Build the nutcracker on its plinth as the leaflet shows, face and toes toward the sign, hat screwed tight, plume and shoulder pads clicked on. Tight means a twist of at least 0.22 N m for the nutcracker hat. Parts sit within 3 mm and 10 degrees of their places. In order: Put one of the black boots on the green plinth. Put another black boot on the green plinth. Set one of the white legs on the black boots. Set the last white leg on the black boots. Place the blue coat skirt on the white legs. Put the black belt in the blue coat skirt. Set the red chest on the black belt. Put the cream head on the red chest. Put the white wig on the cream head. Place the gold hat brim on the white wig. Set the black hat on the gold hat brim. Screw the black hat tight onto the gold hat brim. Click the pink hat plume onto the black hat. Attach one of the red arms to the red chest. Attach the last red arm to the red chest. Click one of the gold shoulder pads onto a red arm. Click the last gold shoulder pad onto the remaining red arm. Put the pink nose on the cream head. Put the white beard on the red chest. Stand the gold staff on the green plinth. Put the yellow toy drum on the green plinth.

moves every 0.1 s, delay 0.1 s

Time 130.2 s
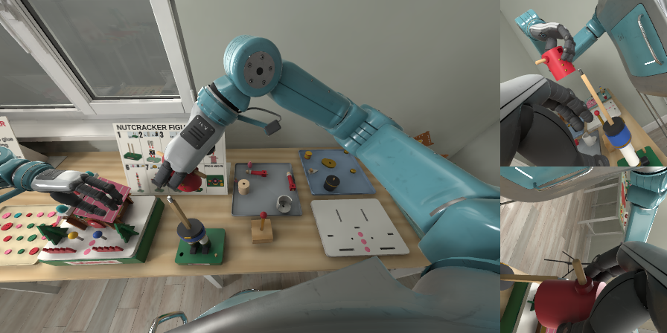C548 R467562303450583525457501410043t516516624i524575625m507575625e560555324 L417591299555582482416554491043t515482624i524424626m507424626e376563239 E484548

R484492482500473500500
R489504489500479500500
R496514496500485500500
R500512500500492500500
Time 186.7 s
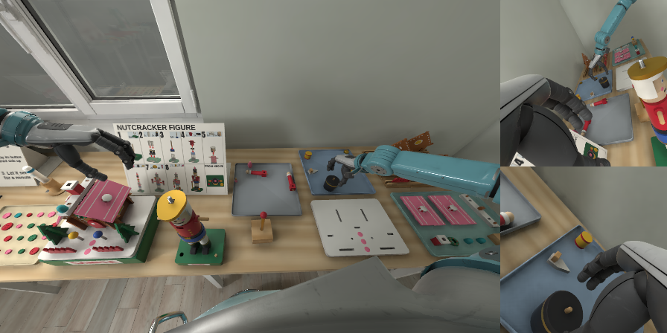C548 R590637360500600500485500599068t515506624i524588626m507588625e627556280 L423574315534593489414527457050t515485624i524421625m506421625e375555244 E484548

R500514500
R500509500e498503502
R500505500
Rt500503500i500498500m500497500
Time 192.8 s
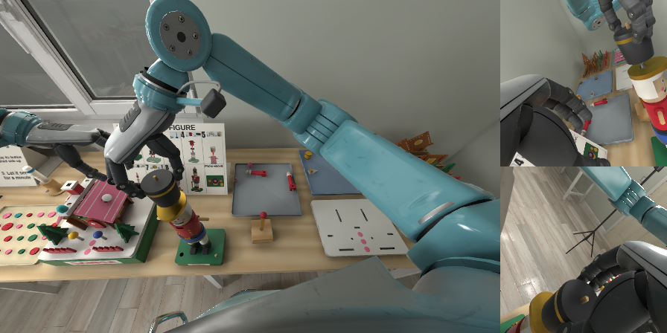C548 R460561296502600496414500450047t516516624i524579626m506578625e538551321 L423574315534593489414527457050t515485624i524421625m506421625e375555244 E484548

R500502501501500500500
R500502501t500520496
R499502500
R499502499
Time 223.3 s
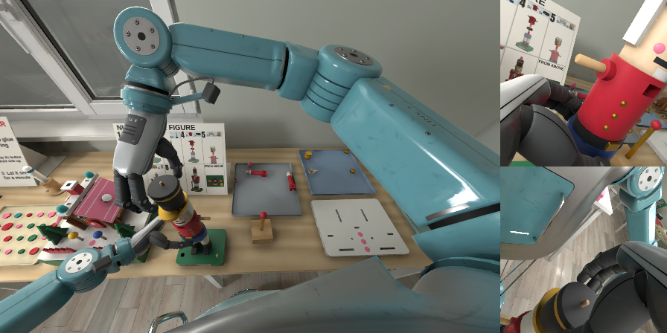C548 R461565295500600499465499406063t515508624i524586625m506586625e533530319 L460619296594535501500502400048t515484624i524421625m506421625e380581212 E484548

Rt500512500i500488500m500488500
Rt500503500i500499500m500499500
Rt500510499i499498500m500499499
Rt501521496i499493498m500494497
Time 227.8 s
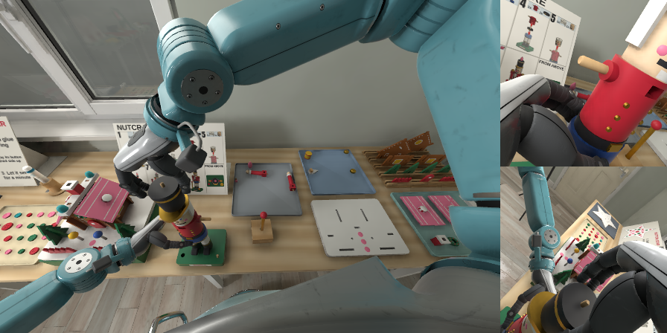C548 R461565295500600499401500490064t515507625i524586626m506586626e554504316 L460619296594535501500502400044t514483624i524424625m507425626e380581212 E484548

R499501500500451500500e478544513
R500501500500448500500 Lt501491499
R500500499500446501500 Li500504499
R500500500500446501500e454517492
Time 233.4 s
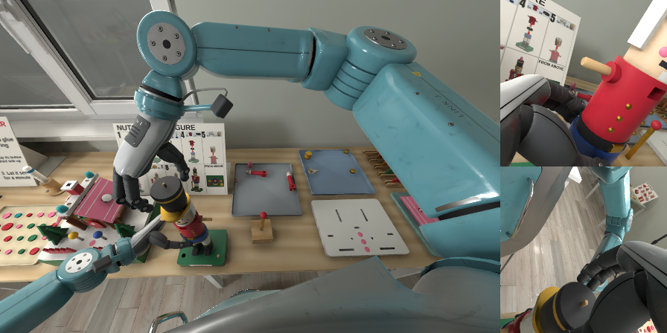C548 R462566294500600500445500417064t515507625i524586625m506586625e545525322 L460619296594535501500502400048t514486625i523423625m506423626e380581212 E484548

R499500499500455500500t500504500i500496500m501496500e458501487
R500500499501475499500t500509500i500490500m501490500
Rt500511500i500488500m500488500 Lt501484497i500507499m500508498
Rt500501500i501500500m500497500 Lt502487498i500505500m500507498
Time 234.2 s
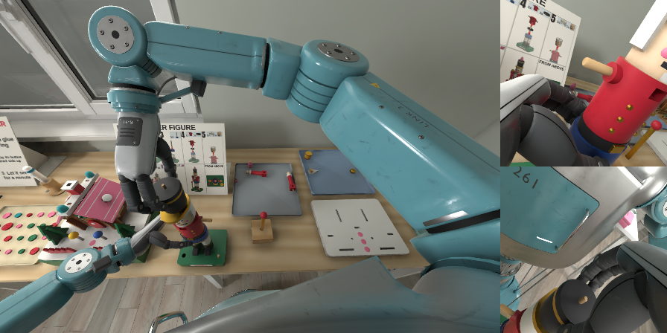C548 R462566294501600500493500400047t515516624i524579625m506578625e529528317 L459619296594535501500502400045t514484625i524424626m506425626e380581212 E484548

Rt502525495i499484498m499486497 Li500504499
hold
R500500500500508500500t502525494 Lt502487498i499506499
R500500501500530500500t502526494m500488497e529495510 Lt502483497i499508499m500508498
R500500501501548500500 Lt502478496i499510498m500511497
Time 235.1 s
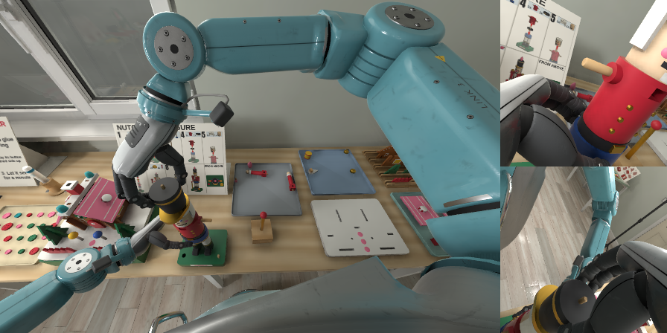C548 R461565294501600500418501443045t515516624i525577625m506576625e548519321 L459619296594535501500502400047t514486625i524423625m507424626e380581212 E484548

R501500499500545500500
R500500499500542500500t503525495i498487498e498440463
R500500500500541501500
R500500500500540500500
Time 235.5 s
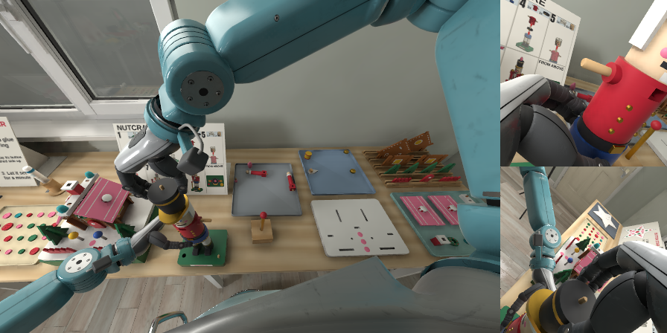C548 R461566295500600501400500505045t514516624i524577625m506576625e553496310 L459619296594535501500502400047t514486624i524423625m506424626e380581212 E484548

R500501500500540500500t503524495m500490498
R500501500500533500500e481482473
R500500500500518501500
hold
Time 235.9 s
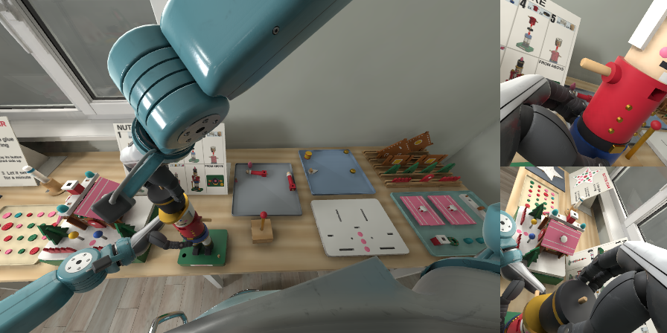C548 R462565295500600500415500552045t514516624i524577625m506576625e545480293 L460619296594535501500503400047t514485624i524423625m506423626e380581212 E484548

hold
Lt503477496i499511498m500511497
R499501499500508499500e495503503
R499501499500523499500e486507505
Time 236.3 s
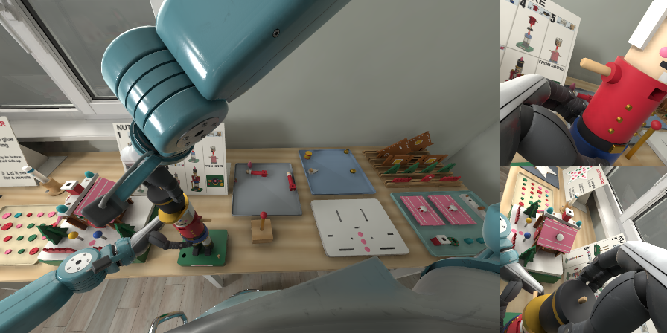C548 R462565295500600501417500555045t514516624i524577625m506576625e545480293 L459619296594535501500503400047t515486624i524423625m506423626e380581212 E484548

R499501499500527500500
R499501499500517500500e489502498
hold
hold
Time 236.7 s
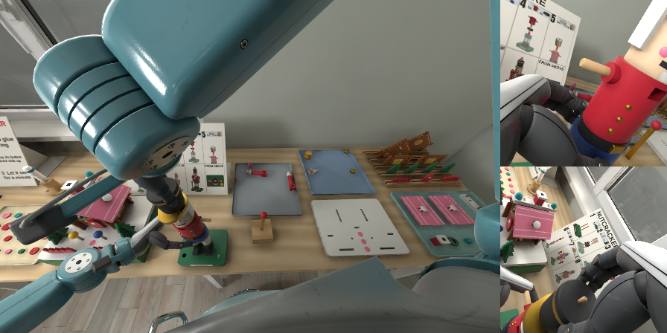C548 R462565295500600501435500576045t514516624i524577625m506576625e540481293 L460619296594535501500503400047t515486624i524423625m507423626e380581212 E484548

hold
Rt502513498i499493499m500494499 Lt502487499i499506500m500506499
Rt500501500i500499500m500499500 Lt500499500i500501500m500501500
Rt500499500i500501500m500501500 Lt500501500i500499500m500499500
Rt500499500i500502500m500502500 Lt500501500i500498500m500498500
Rt500499500i500503500m500503500 Lt500501500i500498500m500498500
Rt500498500i500503500m500503500 Lt500502500i500497500m500497500
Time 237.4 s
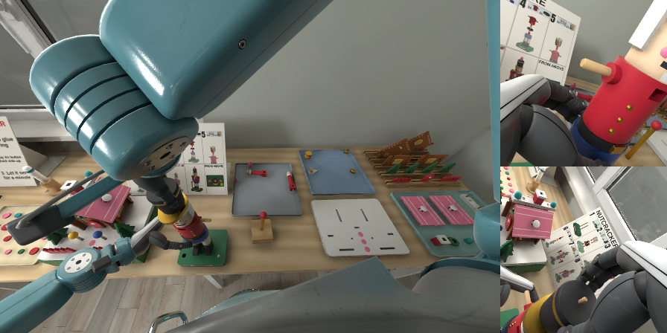C548 R462565295500600500435500576050t514513624i524579625m506577625e539482293 L460619296594535501500502400051t514488624i524422625m507422626e380581212 E484548

Rt501493500i500507500m500507500 Lt500507500i500493500m500492500
Rt501488500i500510500m500510500 Lt501508500i500490500m500490499
Rt501491500i500507500
Rt501497500 Lt501502500
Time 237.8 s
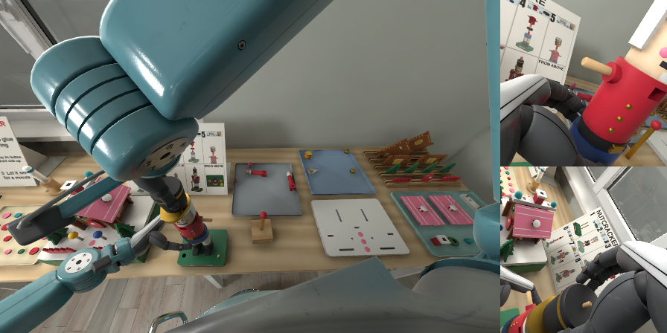C548 R462566295501600500435500576063t514507625i524586625m506585625e539482293 L460619296594535501500502400064t515494625i524415626m507414626e380581212 E484548

hold
hold
R500500500500490500500 L501500500
R501500499499469500500e524512524 L503499499499499499500
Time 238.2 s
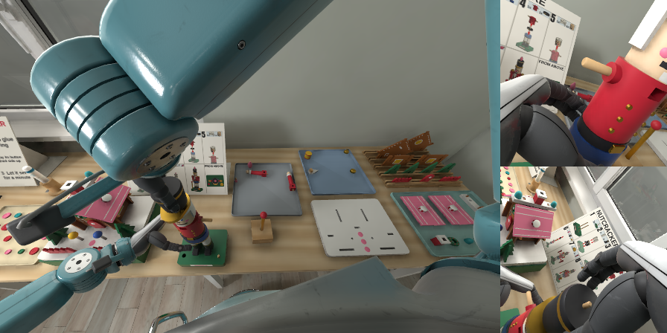C548 R462566295501600500435500576070t515504625i524589625m506589625e539482293 L460619296594535501500502400070t515496625i524411625m507411625e380581212 E484548

R502500500499455501500 L505499499
R502500501499455501500
R500500501500458501500 Lt500499500i499501500m500502500
R498500500500459501500e517549537 Lt500493500i499507500m500507500
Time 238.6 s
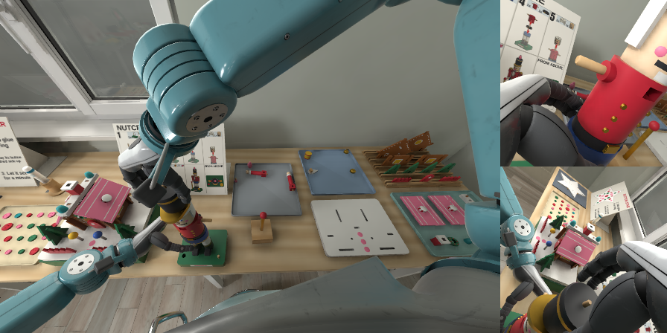C548 R462566294500600499403500525070t515504625i524589625m506589625e550490305 L461619296594534501501501400070t515496625i524411625m507411625e380581212 E484548

R500501501500459500500 Lt500488500i500512500m500512500
R501501502500458500500 Lt500489500i500511500m500512500
R500500501500455500500 L500500500t500491500i500505500m500505500
R499500500500452500500 Lt500501500i500501500m499500500
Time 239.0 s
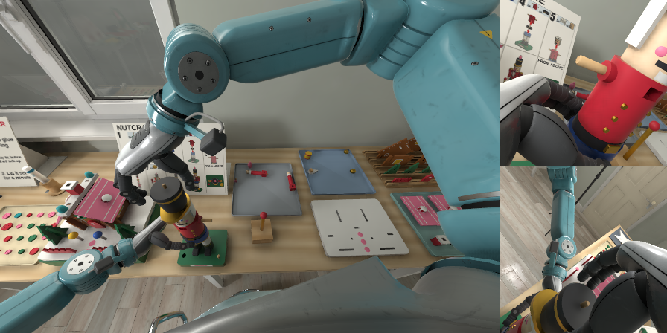C548 R462566294500600499407500464070t515504625i524589625m506589625e554511319 L461619296594534501501501400050t515486625i524421626m507422625e380581212 E484548

R499501499500449500500e468533504 Lt500492499i500504499m499504499
R500501500500447501500 Lt501482497i499510499m499510498
R500500500501446501500 Lt502474495i499513498m500513497
R500500499501450500500t500502500i500497500m500497500e452504486
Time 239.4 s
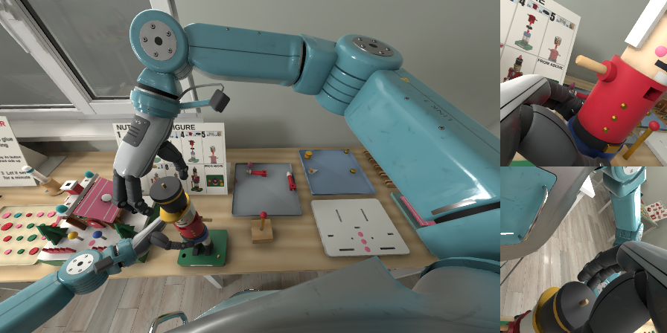C548 R462565294499600498457498410070t515504625i524589625m506589625e542527322 L461618295594534501501501400049t515485624i524422625m506422625e380581212 E484548

R499500499501468499500t500508500i500492500m500492500 Lt502473494i499515497m500515496
Rt500511500i500488500m500488500
R501501501501498500500t500511500i500488500m500488500
Rt500510500i500495500m500495500
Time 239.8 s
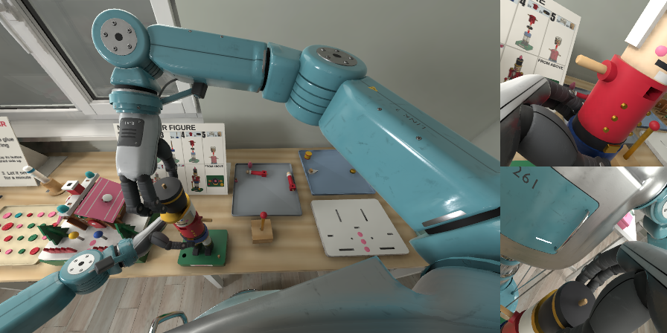C548 R462566294500600498494498400053t515512625i524580625m506580625e529529318 L461619296594534501501502400048t516485624i524422625m507422625e380581212 E484548

Rt500498500i499500500
Rt500508499i499496499m500496499
Rt501517497i499490498m500491497
Rt502526494i499486497m500487496 Lt501477495i498512498m499512497
Ri499486498 Lt501479496m499511498
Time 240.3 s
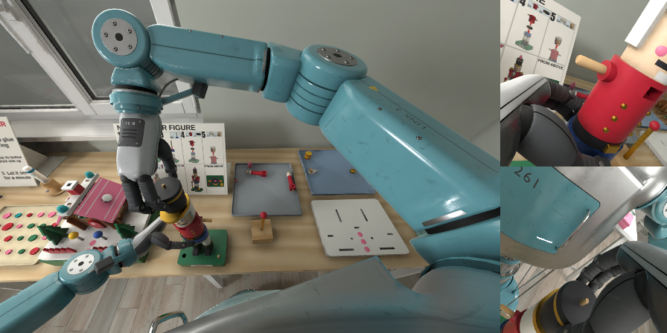C548 R462566294500600499494499400047t515514624i524577625m506576625e529529318 L461619296594534501501501400046t516484624i524424625m507423625e380581212 E484548

R500500499500504500500t502527495i498485498m500486497 Lt501479496i499511499
R500500500501521500500e520494508 Lm500511498
R501500501501537499500 Lt501479496
R502500501499529500500
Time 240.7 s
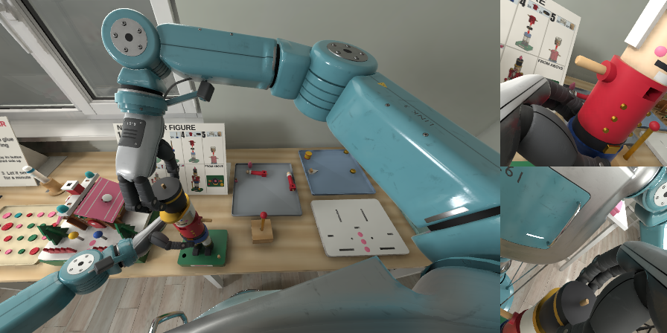C548 R462566294500600500474500404046t515514625i524575625m507575625e533528319 L461619296594534501501502400048t515485624i524423626m506422626e380581212 E484548

Rt502526494i499486497m499486496 Lt501480496i499512498m500512497
R499500500500502500500t501520496i499489498m500488497 Lt501484498i499509499m500509498
Rt501516497i499491499m500490498 Lt501486498i499508499m500508498
Rt501513498i499494499m500492498 Lt501488498i499507498m500507498
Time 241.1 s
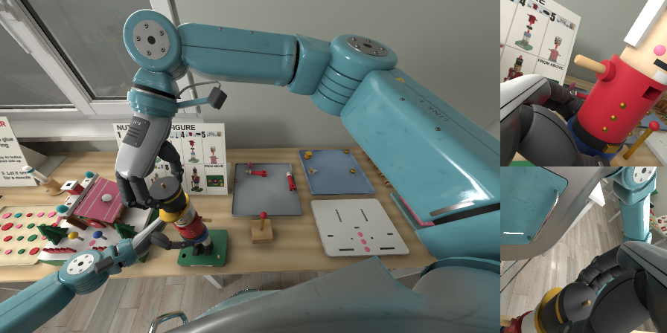C548 R462566294500600499457499410040t515518625i524572625m506574625e540527321 L461619296594534501501502400043t515483624i524425626m507425625e380581212 E484548

Rt500510498i499495499m500493498 Lt501489499i499507499m500506499
Rt500508499i499496499m500494499 Lt500490499i499506499
Rt500507499i499497499m500495499 Lt500487498i499507499
R500500501t500510499 Lt500484498i499509499m499508498
Rt501514498i499495499m500493498 Lt501482497m499510497
Rt501518497i499492499m500491498 Lt501481497i499511498
Rt501521497i499491499m500489498 Lt501480497i499512498m500512497
Rt501522496i498490498m500488497 Lt501478496i499513498
R500500500501513500500 Lt501477496m500513497
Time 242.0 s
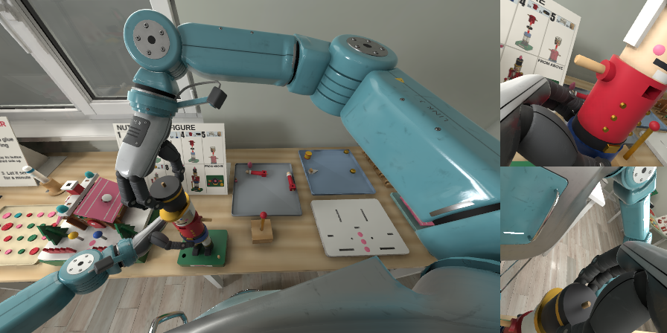C548 R462566294500600499457499410045t515514625i525574626m506575626e540527321 L461618296594534501501502400048t516486625i524423626m506423626e380581212 E484548

R500500501501535500500t501521497e529480502
R501499501501538500500
R501499500500521500500
hold
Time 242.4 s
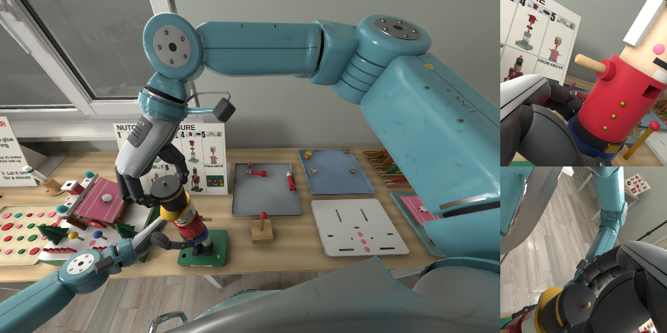C548 R462566295500600500427500431045t515514625i524573625m506575626e548521322 L461619296594534501501501400048t516486625i524423626m506423626e380581212 E484548

R499499500500501500500
hold
hold
hold
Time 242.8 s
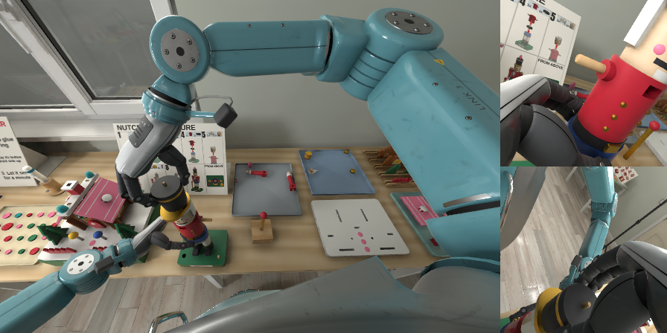C548 R462566294499600499424499435046t515513625i524573625m506575626e550520322 L461619296594534501501501400048t516486625i524423626m506423626e380581212 E484548

R500499500
hold
Lt499478496
R500498500
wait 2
R500499500501521499500
R500499500501541499500e518458487
R501498499500534500500t502521497
R501498499500515501500
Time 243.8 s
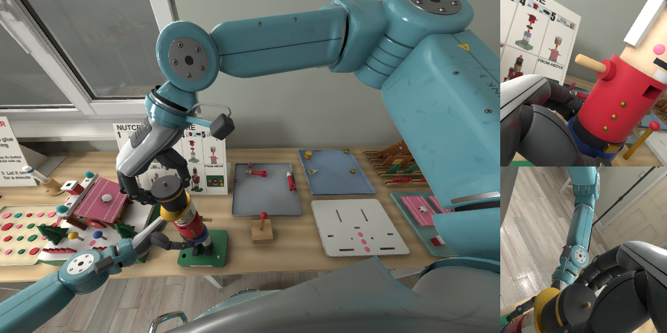C548 R462566295500600500408501460046t515513625i524573625m506575626e553512319 L461619295594534501501501400048t516486625i524423626m506423626e380581212 E484548

R500499500500504500500
hold
hold
R500498500501512500500
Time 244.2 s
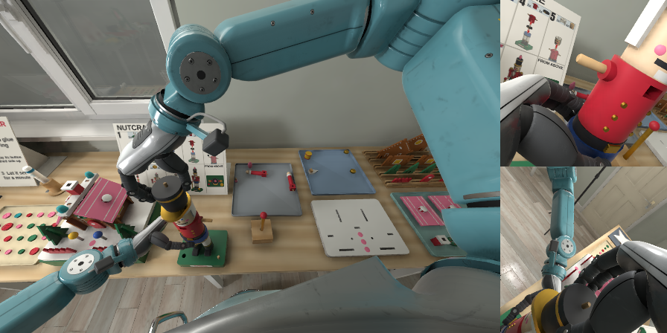C548 R462566294500600500404500472046t515513625i524573625m506575626e555508318 L461619296594534501501501400048t516486625i524423626m506423626e380581212 E484548

R500498500501528499500
R501498499500536500500e493448465
R501498499500526500500
hold
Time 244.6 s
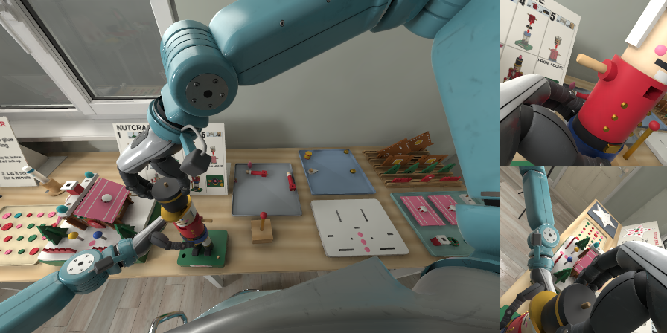C548 R462566295500600501400500505046t515513625i524573625m506575626e554495309 L461619296594534501501501400048t516486625i524423626m507423626e380581212 E484548

hold
hold
hold
R499498499500503500500
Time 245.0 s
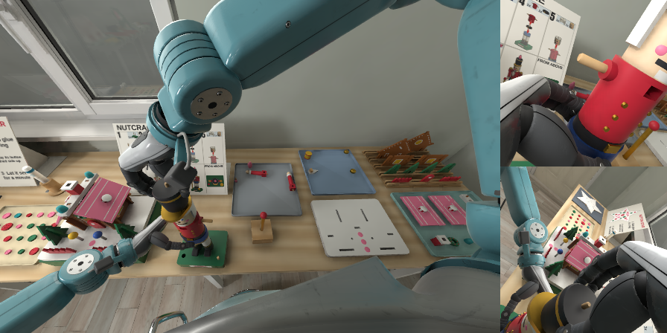C548 R462566295500600500401500514046t515513625i524573625m506575626e553491306 L461618295594534501500501400048t516486625i524423626m507423626e380581212 E484548

R499499500500517500500
R500499499500532500500
R500499498500534500500e482483478
R500499500500521500500t503521497i498491499
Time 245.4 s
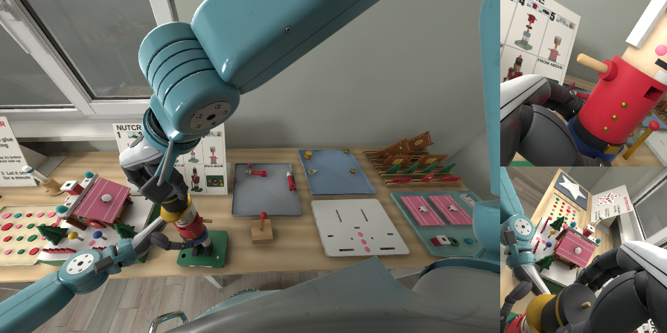C548 R462566295500600500407500536046t515513625i524573625m506575626e549485300 L461618295594534501500501400048t515486625i524424626m507423626e380581212 E484548

Lt500478496i499511498m500511497
R500499501
hold
R500499499500505499500t504519497i499492498m500489497
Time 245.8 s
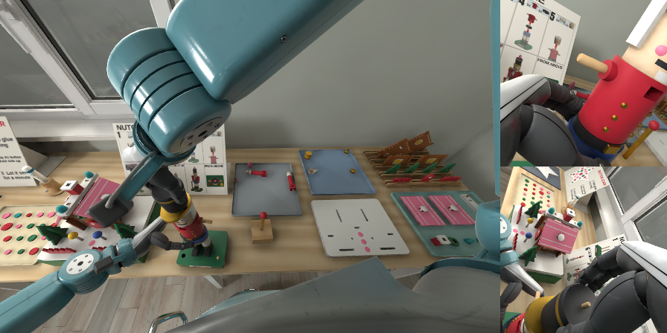C548 R462566295499600500415499553046t515513625i524573626m506575626e546483298 L461618295594534501500501400048t515487624i525424626m507423626e380581212 E484548

R500499500500521499500
R500499500500530500500e479492483
R500499499500521500500t503520497
Rt503521497i498491499
